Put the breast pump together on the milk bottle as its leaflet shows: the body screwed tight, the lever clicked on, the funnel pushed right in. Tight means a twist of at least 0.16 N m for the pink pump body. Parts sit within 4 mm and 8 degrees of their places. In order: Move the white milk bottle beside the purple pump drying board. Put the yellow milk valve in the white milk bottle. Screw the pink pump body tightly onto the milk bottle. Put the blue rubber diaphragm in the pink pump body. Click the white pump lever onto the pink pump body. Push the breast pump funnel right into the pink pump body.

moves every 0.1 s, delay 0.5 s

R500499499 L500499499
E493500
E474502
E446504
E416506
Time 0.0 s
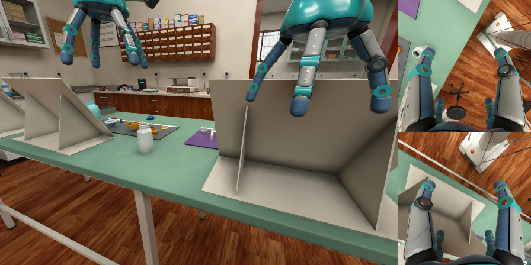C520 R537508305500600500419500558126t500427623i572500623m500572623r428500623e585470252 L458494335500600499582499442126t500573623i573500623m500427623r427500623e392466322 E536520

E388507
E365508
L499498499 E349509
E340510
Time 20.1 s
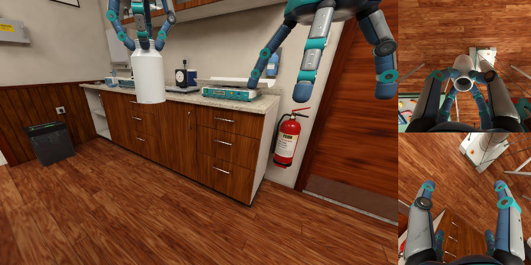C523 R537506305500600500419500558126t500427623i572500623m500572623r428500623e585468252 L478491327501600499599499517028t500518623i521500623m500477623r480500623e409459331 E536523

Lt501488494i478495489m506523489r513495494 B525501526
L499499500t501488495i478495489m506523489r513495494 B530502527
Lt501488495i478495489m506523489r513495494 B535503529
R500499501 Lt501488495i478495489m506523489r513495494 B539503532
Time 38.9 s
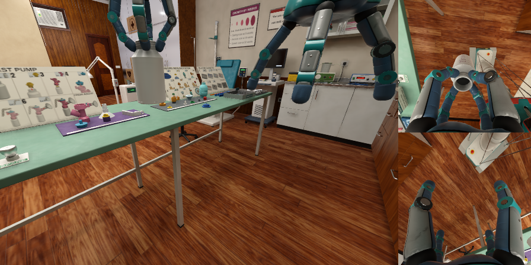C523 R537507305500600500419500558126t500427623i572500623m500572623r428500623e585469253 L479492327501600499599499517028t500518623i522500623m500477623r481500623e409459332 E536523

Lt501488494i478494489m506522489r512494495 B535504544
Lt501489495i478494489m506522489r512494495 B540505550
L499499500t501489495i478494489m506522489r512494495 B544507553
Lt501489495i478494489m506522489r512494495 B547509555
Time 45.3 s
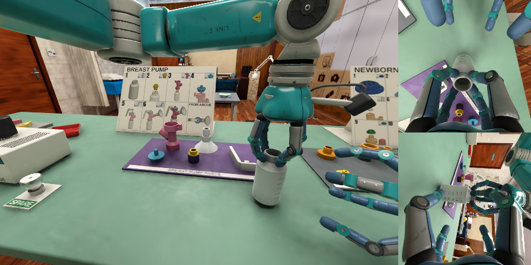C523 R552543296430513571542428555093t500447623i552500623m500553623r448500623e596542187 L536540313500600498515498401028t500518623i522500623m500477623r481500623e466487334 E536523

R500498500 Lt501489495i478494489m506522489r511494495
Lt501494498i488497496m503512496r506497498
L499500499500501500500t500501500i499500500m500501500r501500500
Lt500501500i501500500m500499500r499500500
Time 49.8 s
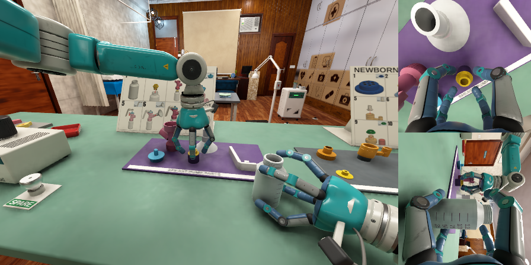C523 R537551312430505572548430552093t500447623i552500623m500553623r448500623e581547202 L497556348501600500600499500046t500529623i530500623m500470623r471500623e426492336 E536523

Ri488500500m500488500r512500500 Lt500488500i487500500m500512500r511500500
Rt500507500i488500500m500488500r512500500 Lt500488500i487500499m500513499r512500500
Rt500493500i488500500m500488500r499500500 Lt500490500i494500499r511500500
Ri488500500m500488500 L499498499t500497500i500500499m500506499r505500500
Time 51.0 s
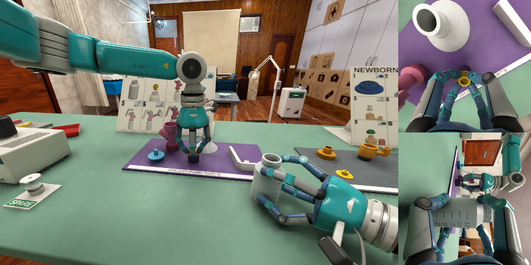C523 R537551312430505571548430552067t500456623i537500623m500537623r458500623e581547202 L497555348501600500600499500019t500515624i517500624m500483625r483500624e426492336 E536523

L533477471500493500500
L533477469500493500500
L532477469500492500500
L533478469500492500500m500521488r521500487
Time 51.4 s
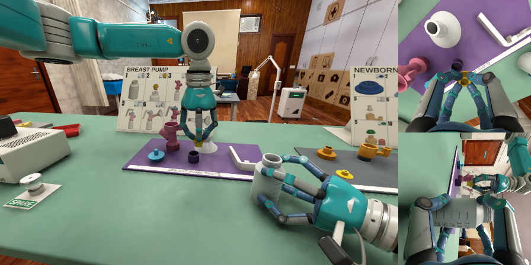C523 R537551312430506572548430552065t500457623i537500623m500536623r458500623e581547202 L502541343501600500600499504016t500514623i514500622m500485623r485500623e428487338 E536523

L534482468499493499500
Ri477501492r524501494 L535487467500494500500
Ri477501492r524501494 L530497472500495500500i477501486r521501487
Ri477501492r524501494 L521508480
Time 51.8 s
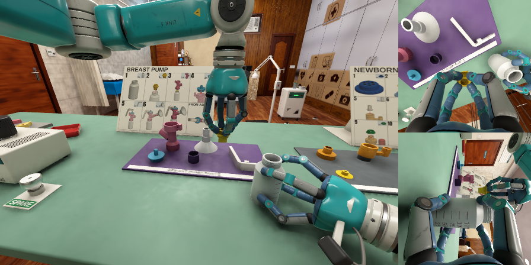C523 R537551312430506571548430552065t500457623i537500623m500536623r458500623e581547202 L517532330500600500599500515016t500514623i514500622m500485623r485500623e443484339 E536523

Ri477502493r524502494 L511511489
Ri477502493r524502494 L504505495
Ri477502493m501477493r524502494 L501500498
Ri477502493m501477493r524502494
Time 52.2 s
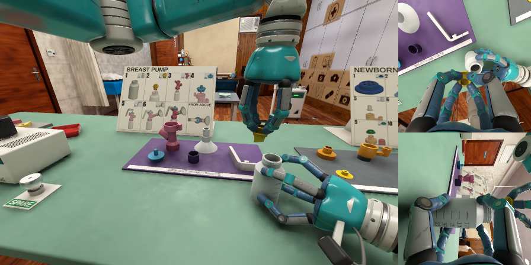C523 R537551312430506572548430552065t500457623i537500623m500536623r458500623e581547202 L532525317500600500597500525016t500514623i514500622m500485623r485500623e461482336 E536523

Ri477502493m501477493r524502494 Li477501486m501520489r521501487
Ri477502493m501477493r524502494 Lt500484491i477501485m501520489r521501487
Ri477502493m501477493r524502494 Li477501485m501520489r521501487
Ri477502493m501477493r524502494 L499499501i477501485m501520489r521502487
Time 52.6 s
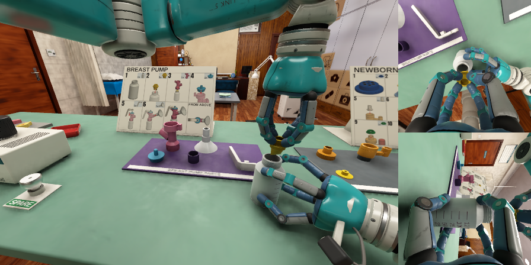C523 R537551312430506571548430552065t500457623i537500623m500536623r458500623e581547202 L536529312501600499597500526016t500514623i514500622m500485623r485500623e468484334 E536523

Ri477503493m501477493r524503494 Li476502485m501520489r521502487
Ri477503493m501477493r524503494 Li476502485m501520489r521502487
Ri477503493m501477493r524503494 Li476502485m501520489r521502487
Ri477503493m501477493r524503494 Li477502485m501520489r521502487
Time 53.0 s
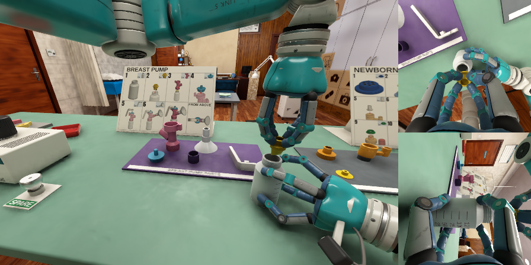C523 R537551312430506571548430552065t500457623i537500623m500536623r458500623e581547202 L536529312501600499597500526016t500514623i514500622m500485623r485500623e468484334 E536523

Ri477503493m501477493r524503494 Li476502485m501520489r521502487
Ri477503493m501477493r524503494 L498499500501500500500i476502485m501520489r521502487
Ri477503493m501477493r524503494 L497501501502500500500i476502485m501520489r521502487
Ri477503493m501477493r524503494 L498503501i476502485m501520489r521502487
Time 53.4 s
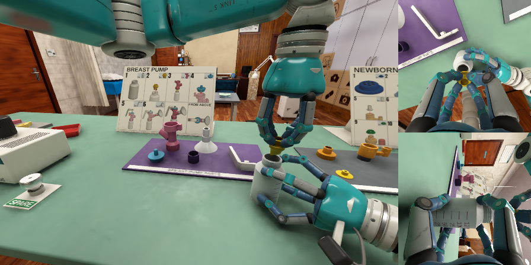C523 R537551312430506571548430552065t500457623i537500623m500536623r458500623e581547202 L536529313501600499597499526016t500514623i514500622m500485623r485500623e468484334 E536523

Ri477504493m501477493r524504494 L499504501i476502485m501520489r521502487
Ri477504493m501477493r524504494 L500504500i476502485m501520490r521502488
Ri477504493m501477493r524504494 L500503500i476502485m501520490r521502488
Ri477504493m502477493r524504494 L500503500i476502485m501520490r521502488
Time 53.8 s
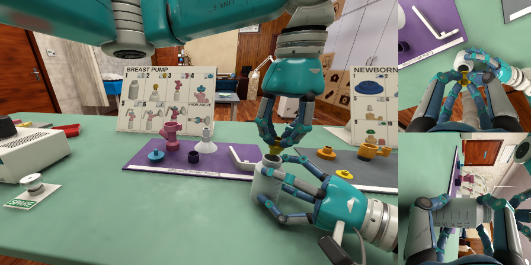C523 R537551312430506571548430552065t500457623i537500623m500536623r458500623e581547202 L536530313501600500597499526016t500514623i514500622m500485623r485500623e467484334 E536523

Ri477504493m502477493r524504494 L500504500i476502485m501520489r521503487
Ri477504493m502477493r524504494 L500504499i476502485m501520489r521503487
Ri477504493m502477493r524504494 L500504499i476502485m501520489r521503487
Ri477504493m502477493r524504494 L499504499i476503485m501520489r521503487
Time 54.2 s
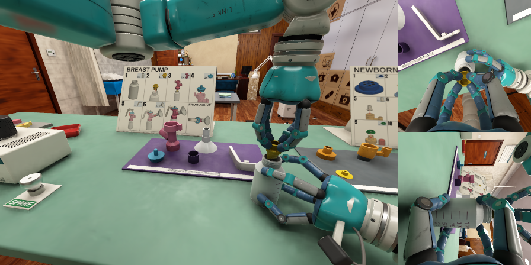C523 R537551312430506571548430552065t500457623i537500623m500536623r458500623e581547202 L536532313501600501597499526016t500514623i514500622m500485623r485500623e467485334 E536523

Ri477504493m502477493r524504494 L499503499i476503485m502520489r521503487
Rt500516497i477504493m502477492r524504494 L500503500i476503485m502520489r521503487
Ri477504493m502477492r524504494 L500504500i476503484m502520489r521503487
Ri477504493m502477492r524504494 Li476503484m502520489r521503487
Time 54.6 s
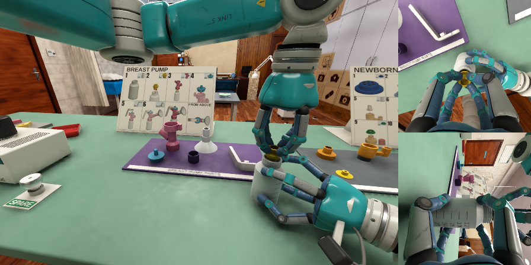C523 R537551312430506571548430552065t500457623i537500623m500536623r458500623e581547202 L536534314501600501597499526016t500514623i514500622m500485623r485500623e467486334 E536523

Ri477504493m502477492r524504494 Li476503485m502520490r521503488
Ri477504493m502477492r524504494 L500500500i476503485m502520490r521503488
Ri477504493m502477492r524505494 Li476503484m502519489r521503487
Ri477505493m502476492r524505494 L500499500i476503484m502519489r521503487
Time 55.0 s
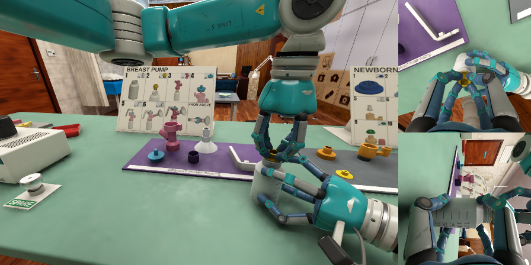C523 R537551312430506571548430552065t500457623i537500623m500536623r458500623e581547202 L536537314501600501597499526016t500514623i514500622m500485623r485500623e467487334 E536523

Ri477505493m502476492r524505494 Li476503485m502519490r521503488
Ri477505493m502476492r524505494 Li476503484m502519490r521503488
Ri477505493m502476492r524505494 Li476503484m502519490r521503488
Ri477505493m502476492r524505494 Li476503484m502519490r521503488
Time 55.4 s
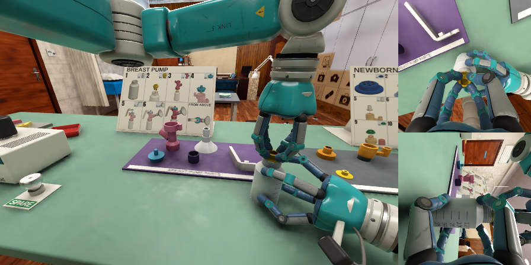C523 R537551312430506572548430552065t500457623i537500623m500536623r458500623e581547202 L536537314501600501597499526016t500514623i514500622m500485623r485500623e467488334 E536523

Ri477505493m502476492r524505494 Li476503484m502519490r521503488
Rt500515497i477505493m502476492r524505494 Li476503484m502519490r521503488
Ri477505493m502476492r524505494 Li476503484m502519491r521503488
Ri477505493m502476492r524505494 Li477502485m502518491r520502488
Ri477505493m502476492r524505494 Lt500493496i488502494m501509496r510502495
Ri477505493m502476492r523505494 L499500500t500501500i500500501m500501500r500500501
Ri476505493m502476492r523505494 Lt500502500i502500500m500498500r499500500
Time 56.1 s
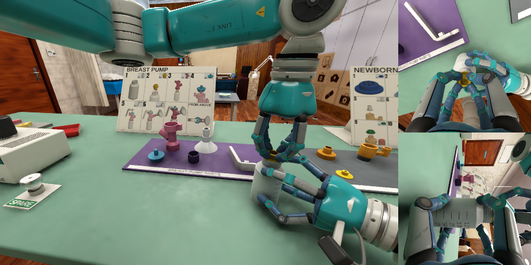C523 R537551312430506572548430552065t500457623i537500623m500536623r458500623e581547202 L536537314501600501597499526016t500514623i514500622m500485623r485500623e467488334 E536523

Ri476505493m502476492r523505494 Lt500502500i502500500m500497500r497500500
R500500500500499500500i476505492m502476492r523505494 L499500500t500503500i503500499m500496500r496500500
Ri476505492m502476492r523505494 Lt500509500i509500500m500491500r490500500
Ri476505492m502476492r523505494 L493492504501498500500t500516500i517500500m500480500r480500500
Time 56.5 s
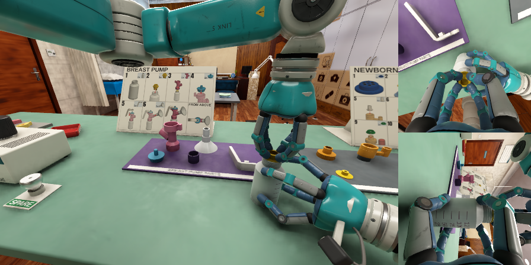C523 R537551312430506572548430552065t500457623i537500623m500536623r458500623e581547202 L536537314501600501597499526016t500514623i514500622m500484623r485500623e467488334 E536523

Ri476505492m502475492r523505494 L485481512501495500500t500522500i523500501m500475500r469500499
Ri476505492m502476492r523505494 L475479523500485500500i518500500m500482500r481500500
Ri476505492m502476492r523506494 L465487534499472500500m500491500r491500500
Ri476505492m502476492r523506494 L458493539499463499500
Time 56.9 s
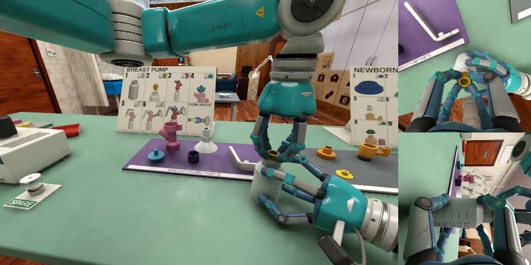C523 R537551312430506571548430553065t500457623i537500623m500536623r458500623e581547202 L536537314501600501597499526021t500517623i517500623m500483623r483500623e467488334 E536523

Ri476506492m502476492r523506494 L455495539500460499500
Ri476506492m502476492r523506494 L455495539500459500500r501500500
Ri476506492m502476492r523506494 L456495539499459500500
Ri476506492m502476492r523506494 L457495539499459500500
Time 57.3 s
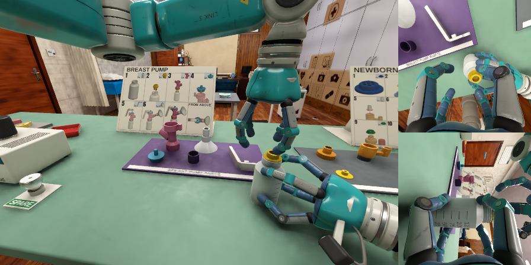C523 R537551312430506571547430553065t500457623i537500623m500536623r458500623e581547202 L529532319500600502593499537064t500538623i537500624m500461623r459500623e460485336 E536523

Ri476506492m502476492r523506494 L458495539500459500500
Ri476506492m503476492r523506494 L457496539500460500500
Ri476506492m503476492r523506494 L456497540500461500500
Rt500514497i476506492m503476492r523506494 L462503535500469500500
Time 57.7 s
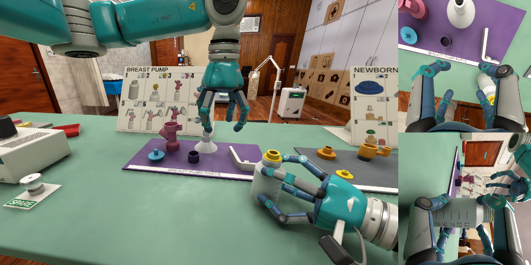C523 R537551312430506571547430553065t500457623i537500623m500536623r458500623e581547202 L510530337501600501556498583069t500541623i541500623m500459623r458500623e438483339 E536523

Ri476506492m503476492r523506494 L473513526500482500500
R500500499i476506492m503476492r522506494 L484514514500493501500
Ri476506492m503476492r522506494 L493506505
Ri476506492m503476491r522506494
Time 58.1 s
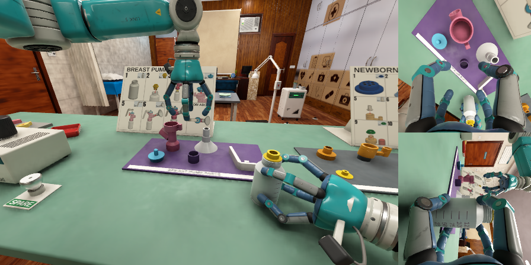C523 R537551312430506571547430553065t500457623i537500623m500536623r459500623e581547202 L491528354501600501497499600069t500541623i541500623m500459623r458500623e421480337 E536523

Ri476506492m503476492r522506495
Ri476506492m503476492r522506494
Ri476506492m503477492r522506494
Ri476506492m503477492r522506494 L501498499
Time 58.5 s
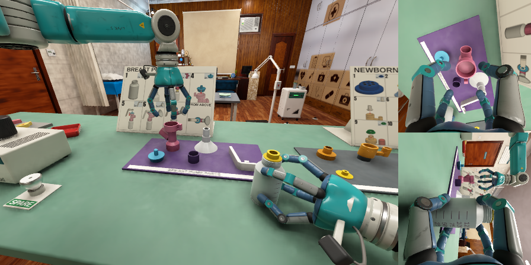C523 R537551312430506571547430553065t500457623i537500623m500536623r459500623e581547202 L479533365500600500466500594069t500541623i542500623m500459623r458500623e413480335 E536523

Ri476506492m503477492r522506495
Ri476506492m503477492r522506495 L501498499
Ri476506492m503477492r522506495
Ri476506492m503476492r522507495
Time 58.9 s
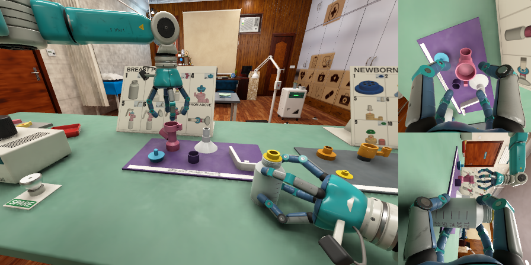C523 R537551312430506571547430553065t500457623i537500623m500536623r459500622e581547202 L478533366500600501466499594069t500541623i542500623m500459623r458500623e413480335 E536523

Ri476506492m503477492r522507495
Ri476506492m503477492r522507495 L499501500
Ri476507492m503477492r522507495 L499512501
Ri476507492m503476492r522507495 L500523501
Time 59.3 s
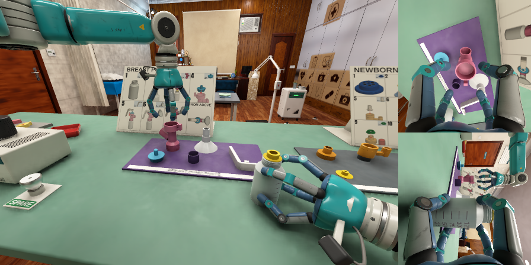C523 R537551312430506571547430553065t500457623i537500623m500536623r458500622e581547202 L479533366500600501466499594069t500541623i542500623m500459623r458500623e414480335 E536523

Ri476507492m503476492r522507495 L500525500
Ri476507492m503477492r522507495 L499520499500500499500
Ri476507492m503477492r522507495 L499510499
Ri476507492m503477492r522507495 L499501500
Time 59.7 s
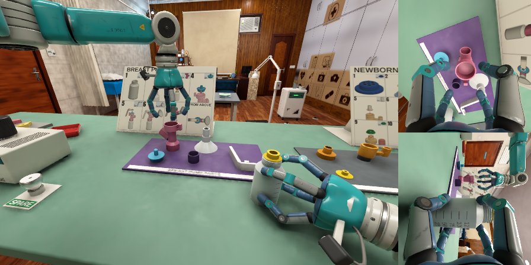C523 R537551312430506571547430553065t500457623i537500623m500536623r458500622e581547202 L479533366500600501467499594069t500541623i542500623m500459623r458500623e414481335 E536523

Ri476507492m503476492r522507495
Ri476507492m503476492r522507495
Ri476507492m503477492r522507495
Ri476507492m503477493r522507495 Lt500499500i499500500m500501500
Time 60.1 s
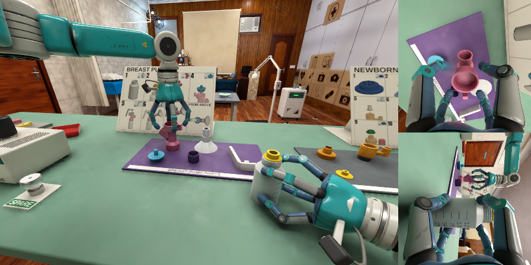C523 R537551312430506571547430553065t500457623i537500623m500536623r458500622e581547202 L479544366500600500466500594069t500541623i542500623m500459623r458500623e414485334 E536523

Ri476507492m503477492r522507495 Lt500491500i491500500m500509500r509500500
Rt500513498i476507492m503476492r522507495 L500498500t500488500i488500500m500512500r512500500
Ri476507492m503476492r521507495 Lt500488500i488500500m500512500r512500500
Ri476507492m503477492r521507495 L500498500t500487500i488500500m500512500r512500500
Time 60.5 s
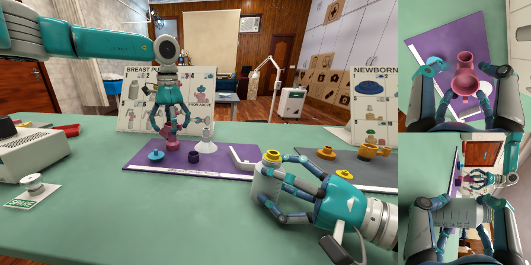C523 R537551312430506571547430553065t500457623i537500623m500536623r458500622e581547202 L478544366501600501466500594069t500541623i542500623m500459623r458500623e414486334 E536523

Ri476507492m503477492r521507495 Lt500488500i488500500m500512500r512500500
Ri476507492m504476492r521507495 Lt500498499i495500500m500502499r501500500
Ri476507492m504476492r521507495 Lt500493496i490500496m500512495r510500496
Ri476507492m504476492r521507495 Lt500486493i482500491m500521490r519500491
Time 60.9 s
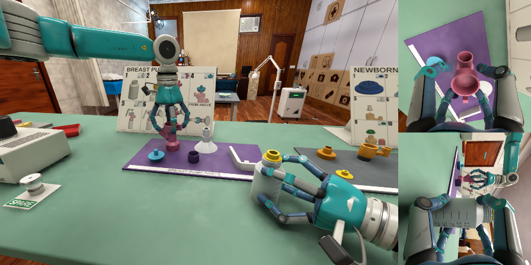C523 R537551312430506571547430553065t500457623i537500623m500536623r458500622e581547202 L478544366501600501466500594056t500534623i536500623m500465623r464500623e414486334 E536523

Ri476507492m504477492r521507495 L500487500t500485493i481500491m500523490r521500491
Ri476507492m504477492r521508495 L501468499t500487495i484500493m500520492r518500493
Ri476507492m504476492r521508495 L511461490500508500500t500486495i482500493m500522491r520500492
Ri476507492m504476492r521508495 L525468475500521500500t500485493i480500491m500524489r522500490
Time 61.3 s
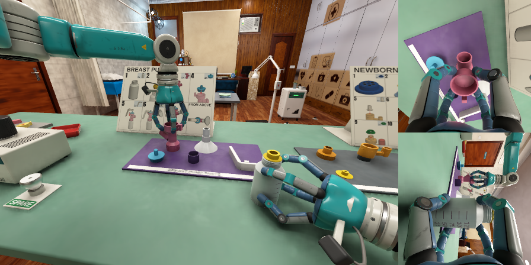C523 R537551312430506571547430553065t500457623i537500623m500536623r458500622e581547202 L479544366501600501466500594045t500528624i528500624m500470625r470500624e414485334 E536523

R500500499i476507492m504476492r521508495 L533476468500531500500t500484493i479500491m500525489r524500490
Ri476507492m504477492r521508495 L534481468500536500500
Ri476507492m504476492r521508495 L533483469500538500500
Ri476507492m504476492r521508495 L531483469500539500500
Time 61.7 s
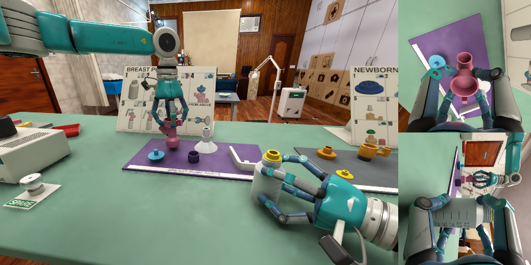C523 R537551312430506571547430553065t500457623i537500623m500536623r458500622e581547202 L479538366501600501466500594042t500526623i527500623m500471623r471500623e414483334 E536523

Ri476507492m504476492r521508495 L532482469500539500500
Ri476507492m504476492r521508495 L532482471500538500500
Ri476507492m504476492r521508495 L532483471500538500500
Ri476507492m504476492r521508495 L532483469500539500500e533487501
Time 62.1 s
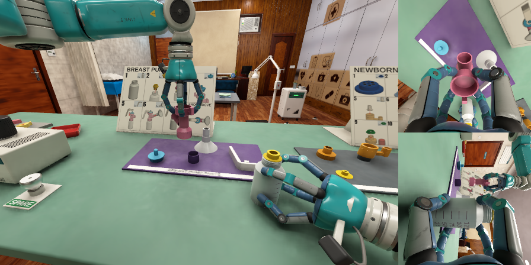C523 R537551312430506571547430553065t500457623i537500623m500536623r458500622e581547202 L492527354501600501508499600042t500526623i527500623m500471623r471500623e422480337 E536523

Ri476507492m504476492r521508495 L533483469500539500500e535482499
Ri476507492m504477492r521508495 L534484469500538500500e536487497
Ri476507492m504476492r521508495 L535487468499536499500
Ri476507492m504476492r521508495 L537490465499534500500e542487491
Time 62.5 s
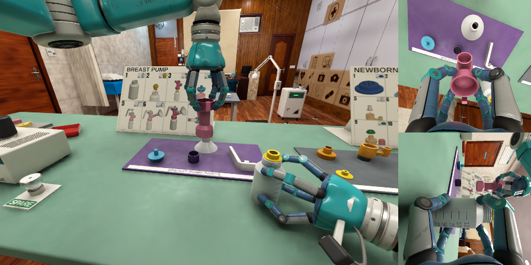C523 R537551312430506571547430553065t500457623i537500623m500536623r458500622e581547202 L506520341501600500563499578042t500526623i527500623m500471623r471500623e435479339 E536523

Ri476507492m504476492r521508495 L533497469500525500500i479499491m499525490r523499490e536487490
Ri476507492m504476492r521508495 L524508477500512499500i479499491m499525490r524499490e526498492
Ri476507492m504476492r521508495 L512511488i479499491m499525490r524499490
Ri476507492m504477492r521508495 L504504496t500485494i479499491m499525489r524499490
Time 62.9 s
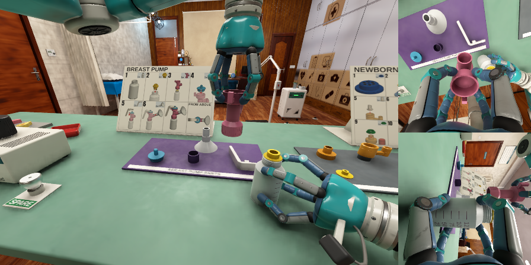C523 R537551312430506571547430553065t500457623i537500623m500536623r458500622e581547202 L521513328501600500596499529042t500526623i527500623m500471623r471500623e451472339 E536523

Ri476507492m504477492r521508495 Li479499491m498525489r524499490
Ri476507492m504476492r520508495 Li479498491m498525489r524498490
Ri476507492m504476492r520508495 Li479498491m498525489r524498490
Ri476507492m504476492r520508495 Li479498491m498525489r524498490
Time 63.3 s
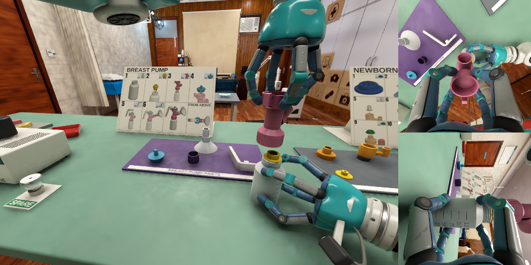C523 R537551312430506571548430553065t500457623i536500623m500536623r459500622e581547203 L535514315500600499600500492042t500526623i527500623m500471623r471500623e466470335 E536523

Ri476507492m504477492r520508495 Li479498491m498525489r524498490
Ri476507492m504477492r520508495 L499499500i479498491m498525489r524498490
Ri476507492m504476492r520508495 Li479498491m498525489r524498490
Ri476507492m504476492r520508495 Li479498491m498525489r524498490
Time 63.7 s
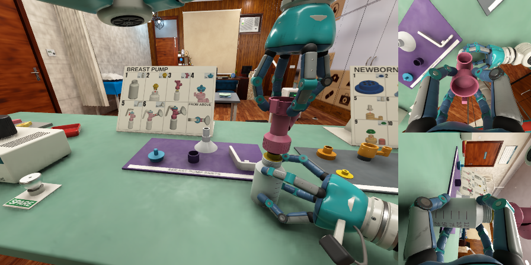C523 R537551312430506571547430553065t500457623i536500623m500536623r459500622e581547202 L536515314501600499600499492042t500526623i527500623m500471623r471500623e467470335 E536523

Ri476507492m504476492r520508495 Li479498491m498525489r524498490
Ri476507492m504476492r520508495 Li479498491m498525489r524498490
Ri476507492m505476492r520508495 L499498499501500501500i479498491m498525489r524498490
Ri476507492m505477492r520508495 L500500499i479498491m498525489r524498490
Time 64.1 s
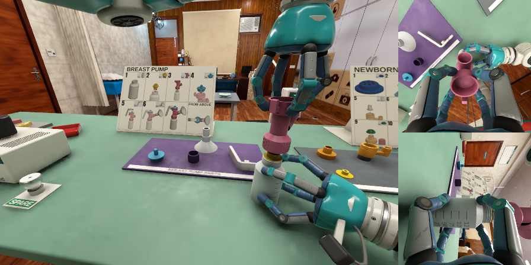C523 R537551312430506571547430553065t500457623i536500623m500536623r458500622e581547202 L536515314501600499600499492042t500526623i527500623m500471623r471500623e467470335 E536523

Ri476507492m505476492r520508496 L501501499500501501500i479498491m498525489r524498490
Ri475507492m505476492r520508496 L500502500i479498491m497525489r524498490
Ri476507492m505476492r520508496 L500503500500500501500i479498491m497525489r524498490
Ri476507492m505476492r520508495 L500504499i479497491m497525489r524497490
